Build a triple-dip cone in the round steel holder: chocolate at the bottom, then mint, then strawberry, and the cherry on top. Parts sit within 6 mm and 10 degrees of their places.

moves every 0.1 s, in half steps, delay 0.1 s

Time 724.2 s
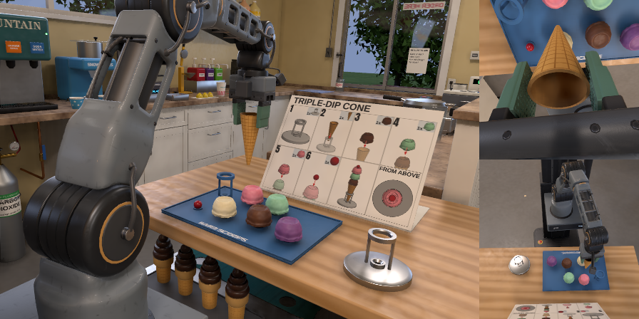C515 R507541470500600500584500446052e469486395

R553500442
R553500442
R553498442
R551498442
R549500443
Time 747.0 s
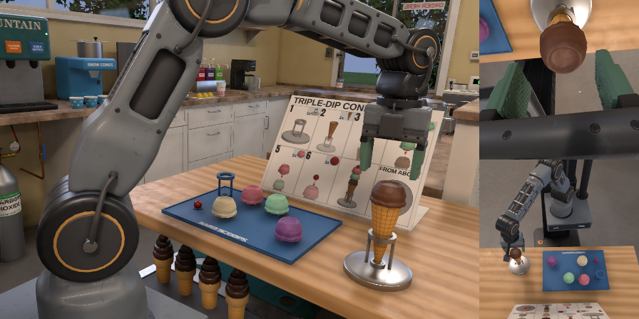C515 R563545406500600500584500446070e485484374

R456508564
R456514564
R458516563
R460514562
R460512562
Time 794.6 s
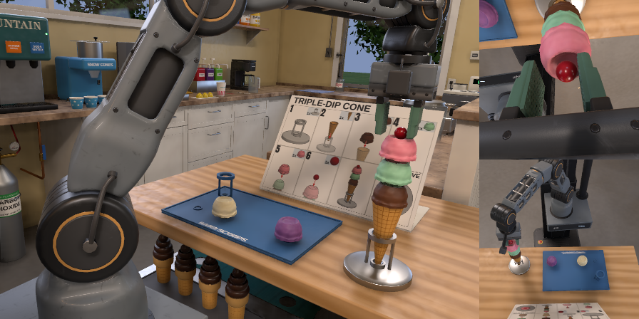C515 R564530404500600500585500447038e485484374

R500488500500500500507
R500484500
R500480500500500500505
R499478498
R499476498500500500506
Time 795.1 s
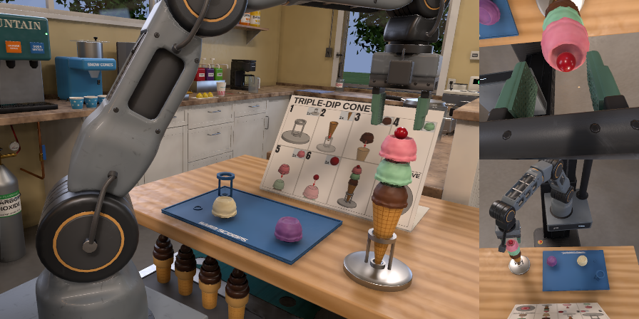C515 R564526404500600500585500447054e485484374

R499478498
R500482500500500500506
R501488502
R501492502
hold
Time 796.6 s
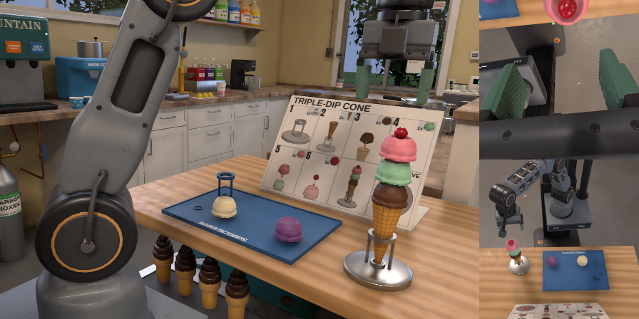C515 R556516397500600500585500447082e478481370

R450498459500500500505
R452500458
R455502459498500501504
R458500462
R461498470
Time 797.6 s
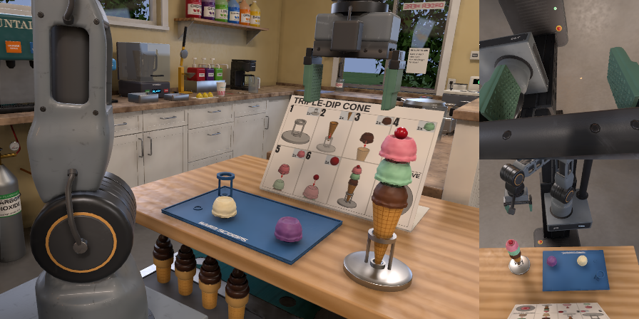C515 R535516380500600500585500447094e454476361

hold
hold
hold
hold
hold
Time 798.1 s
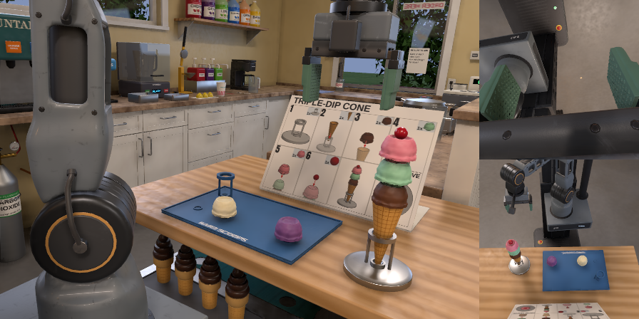C515 R535516379500600500585500447094e453476361

hold
hold
hold
hold
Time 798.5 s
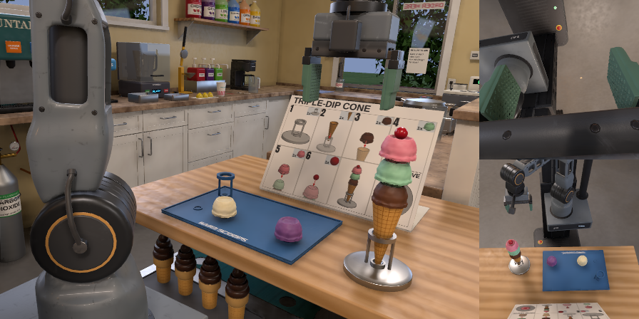C515 R535516379500600500585500447094e453476361

hold
hold
hold
hold
hold
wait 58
done
